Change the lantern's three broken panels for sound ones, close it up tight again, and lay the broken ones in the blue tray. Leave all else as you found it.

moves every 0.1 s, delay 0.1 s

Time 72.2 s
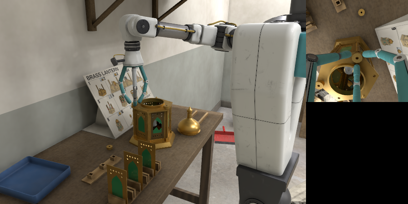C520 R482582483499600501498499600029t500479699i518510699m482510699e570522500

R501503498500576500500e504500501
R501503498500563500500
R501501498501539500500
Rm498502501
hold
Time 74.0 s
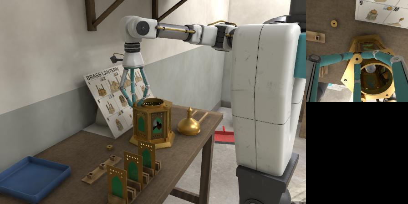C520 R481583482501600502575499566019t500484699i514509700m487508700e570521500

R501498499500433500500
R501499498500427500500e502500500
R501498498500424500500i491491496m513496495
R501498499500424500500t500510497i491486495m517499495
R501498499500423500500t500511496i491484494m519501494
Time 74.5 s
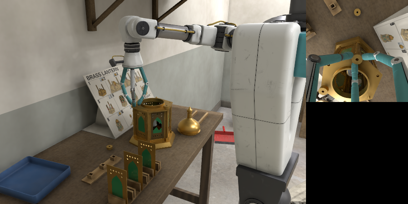C520 R482583482499600501489499599018t500485699i512512699m485501699e570522500

R500498500500423500500t500511497i488481493m520505495e503498501
R499498499500423500500
R499498499500424500500i486485493
R498498498500424500500i484487493m517500495
R499498497499424500500
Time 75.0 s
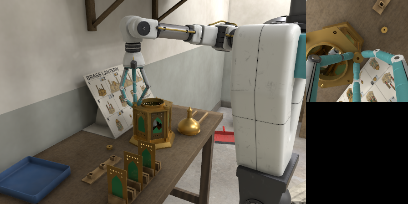C520 R483583485499600500406499534018t500486699i517508700m488506699e571521500

R499498497500423500500e502499500
R499498496500423500500
R500498496500423500500
R500498496500423500500
R500498496500423500500t500510497i484486493m518500495e501500500
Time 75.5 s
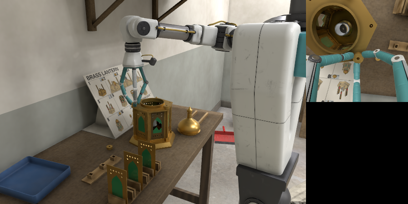C520 R481583485500600498429499430018t500486699i516509700m488506699e571521500

R501498496500424500500e501499500
R502498497500424500500e501499500
R502498497500424500500
R502498498500423500500
R503498498500423500500e503499501
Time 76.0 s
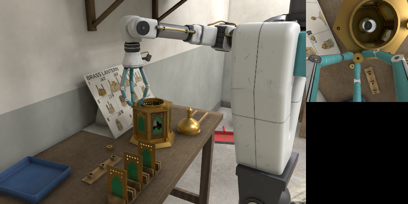C520 R479583484501600499531499405018t500486699i516508700m489507699e571521500

R503498499500424500500
R503499499501424500500i483486493m516499495
R502499500501424500500
R502499500500428500500e501499500
R502499501500448500500
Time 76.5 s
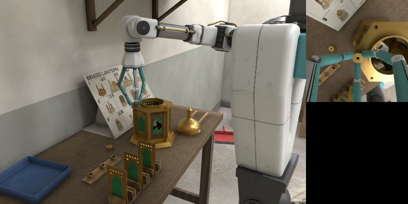C520 R480583482501600501599499487018t500485699i516508700m489508699e571522500

hold
Ri482488493m515499495
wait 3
R500499499500500500500
hold
hold
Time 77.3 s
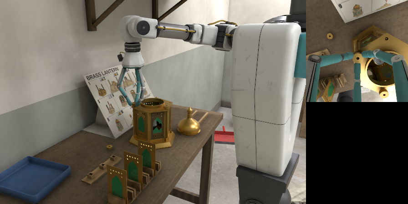C520 R480583481501600501598499522018t500485699i516509700m489508699e571521500

hold
R500499499500500500500
Rt501509497i482488492m514498495
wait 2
R501498500501503500500t501506498i487491495m510499497
R501497501501509500500t500502499i496497499m503500499
R501496501501529500500t500499500i501500500m499500500
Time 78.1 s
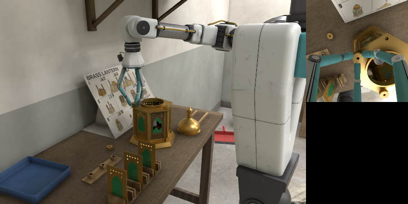C520 R480583482501600501598499521018t500485699i516509700m488508699e571521500

R501496501501551500500t500499500i501501500m499501500
R501495501500567500500t500499500i502501500m499501500
R501496499500574500500t500499500i503502500m499501500e500498500
R500497498500575500500t500497500i503502500m498501500e500498500
R500498498500576500500i501501500m498500499
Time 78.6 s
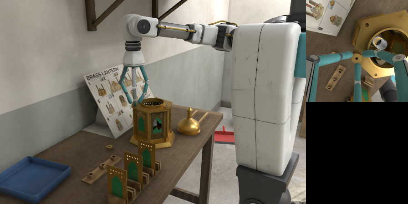C520 R480582483502600500583499445026t500482700i519510700m485511700e571521500

R500499498500576500500
R500499498500576500500e500499500
R500499498500576500500i499500500m498500500
R500499498500576500500
R500499498500576500500t500499500
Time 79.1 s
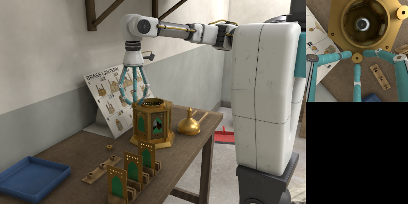C520 R480582484501600499487499401029t500480699i519511700m483510699e571521500

R500499499500576500500e500499500
R500499499500576500500
R500498499500576500500
R501498498500575500500
R500499498500575500500e500500500
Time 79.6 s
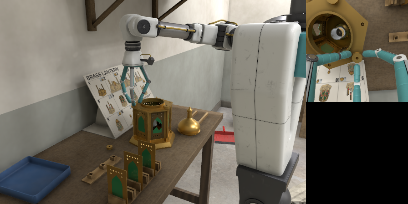C520 R482582485499600499405499467029t500479699i519511700m482510699e571521500

R500499498500576500500
R500499499500576500500
R500499499500576500500e501500500
R501499499500576500500
R501498498500576500500
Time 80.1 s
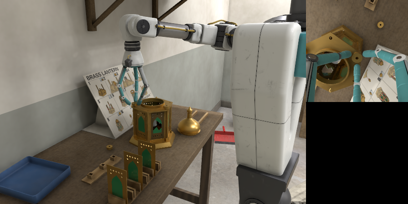C520 R482582484499600500428499570029t500479699i519511700m482510699e570521500

R500498498500576500500e503500501
R500500498500576500500
R500501499500576500500
R500502499501576500500
R501502499501571500500m499500501e502500500
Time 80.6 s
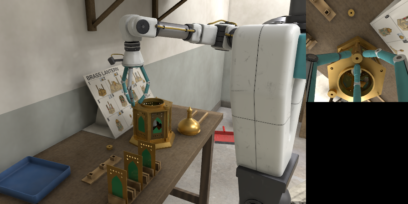C520 R482582482500600501531499595029t500479699i519511700m483510699e570521500

R501502498501551500500
Rm498501501
R500499498500510500500
Rm499500500
Rm501500500
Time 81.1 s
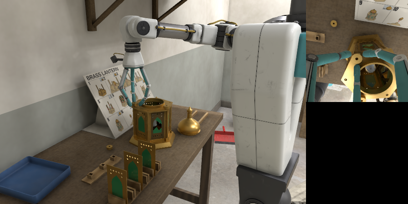C520 R481583482501600502577498564030t500479699i519511700m481511700e571521500

Rm501500500
Rt500505500i495497500m505497500
hold
Rt500505500m505497500
Rt500499500i499500500m505497500
R500499498500486501500t500502499i496498499m503498499
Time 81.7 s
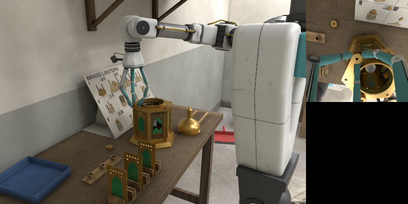C520 R481583482501600502577498564022t500483700i516509700m485508700e571521500

R500499499500463501500t500507498i491495497m508495497
R500499499500441500500t500511497i487492495m511494495
R500499499500429500500i489492495m512495495e501500500
R500498499500425500500t500509497i490492496
R500498499500424500500
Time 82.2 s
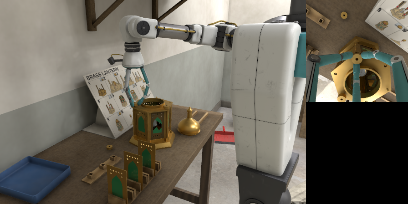C520 R482583482499600501532499595019t500484699i514509699m486506699e571521500

R500498499500424500500
R500498499500424500500t500509497i489492496m513495496e500500500
R500498499500423500500t500511497i487491495m514494495
R500498499500423500500t500512496i486491494m516493494
R500498498500423500500i485490494m516492494e503499501
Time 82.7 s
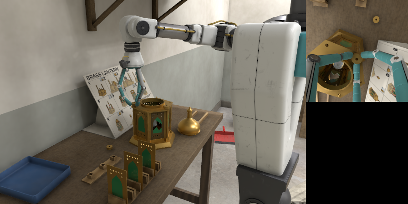C520 R482583483499600500429499571019t500484699i514508699m487507699e570521500

R500498498500424500500
R500498498500424500500
R500499498500424500500
R500499498500424500500e502500500
R500498498500423500500
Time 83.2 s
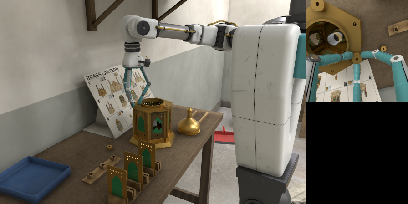C520 R482583484499600498405499468019t500484699i514508699m487507699e571521500

R500498498500423500500
R500499498500423500500
R500499498500424500500e500500500
R500498498500424500500
R500498498500424500500
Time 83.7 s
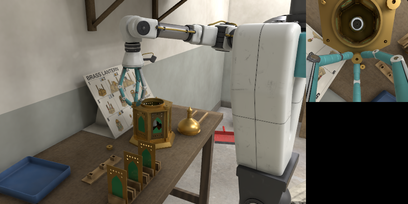C520 R480583484501600498488499401019t500484699i514507699m487507699e571521500

R500498498500423500500e501500500
R500498498500423500500i484491494
R500498498500424500500
R500499498500424500500t500510497i486492495m515493495e504499501
R501499498500424501500t500509497i488493495m513494495
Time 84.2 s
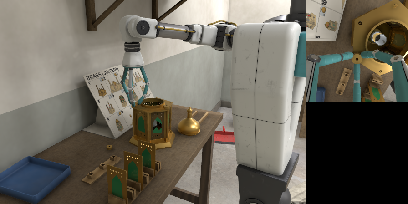C520 R480583483502600500584498445019t500484699i514508699m487507699e570521500

R501498498500437501500t500510497i486492495m515492495
R501499498500460500500t500512497i484491494m516491494
Rt500510497i486492495m514493495
Rt500508498i489493496m512495496
Ri488493496m513494496
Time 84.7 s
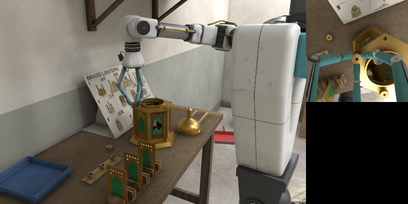C520 R481583482501600502598499520019t500484699i514508699m487507699e571521500

Rt500510497i486492495m514493495
Rt500506498i491495497m509496497
R500498499500502500500t500502499i497498499m503499499
R500498499500508500500t500499500i501500500m499500500
R500496499500528500500t500499500i501501500m499501500
R500496498500550500500t500498500i501501500m498501500
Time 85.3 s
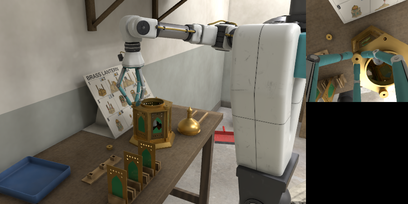C520 R481583482501600501598498519021t500483699i515508700m486508700e571521500

R500495498500567500500t500498500i502502500m498501500e502498500
R501496499500573500500t500498500m498501500e502498500
R500497499501575500500m498501500e504497501
R500498499501576500500t500499500
R500499499500576500500
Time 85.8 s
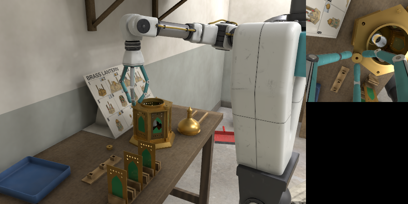C520 R480581483502600500577499436027t500480699i518510700m483510700e571520500

R500498499500576500500
R500498498500576500500t500499500e501499500
R500499498500576500500
R500499498500576500500
R500499498500575500500
